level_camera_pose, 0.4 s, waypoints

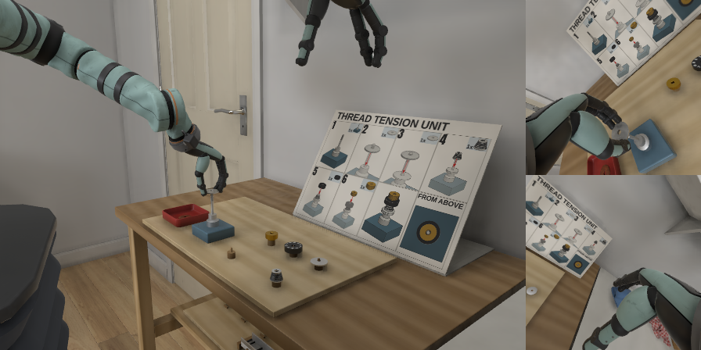R 95 -15 541, 0 100 0, 94 0 35, 81, tips 13 -10 103, 18 89 104, 3 89 105. L -113 248 868, 0 100 0, -68 0 -73, 25, tips 13 -19 104, 20 -57 105, 6 -57 105. Base. Camera 367, 0 24 97, 100 1 0
R524496385500600500594500535081t500500500i500500500m500500500 L472562467500600500432500427025t500500500i500500500m500500500 B500500500

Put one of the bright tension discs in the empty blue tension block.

L472564467500600500432500427011t500489498i499505499m500506498
